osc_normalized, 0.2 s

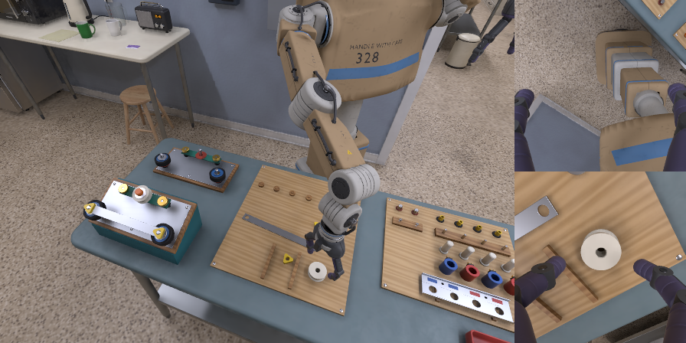R 490 -394 951, 0 0 -100, 99 17 0, 66, tips 0 -42 146, 0 41 147. L 282 201 1341, 0 0 -100, 0 -100 0, 126, tips 0 75 146, 0 -74 147. Base. Camera 753 -685 1653, -65 26 -71, 37 93 0

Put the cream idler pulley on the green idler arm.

[0.001, -0.002, -0.010, 0.000, 0.000, 0.000, -0.05, 0.000, 0.000, 0.000, 0.000, 0.000, 0.000, 0.000, 0.000, 0.000, 0.000, 0.000, 0.000, -1.00, 0.000, 0.000, 0.000, 0.000, 0.000, 0.000, 0.000, 0.000, 0.000]
